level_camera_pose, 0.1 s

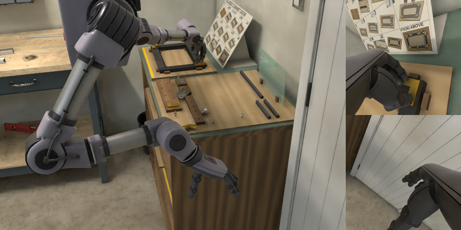R 79 751 845, 1 100 -10, 98 2 22, 96, tips 15 -12 123, 26 105 124, 5 106 125, -16 106 122, -40 102 103. L 107 785 1899, 0 100 0, -54 0 -84, 26, tips 14 -23 124, 22 -64 124, 5 -64 124, -11 -40 64, -27 -38 57. Base. Camera 843, -2 51 86, 100 4 0
R520688461501600490598502522096t500500500i500500500m500500500r500500500l500500500 L527696725500600500446500416026t500500500i500500500m500500500r500500500l500500500 B500500500

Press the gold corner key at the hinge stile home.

L526695724500600500446500416010t502487498i500501500m500501500r500500499l500500499
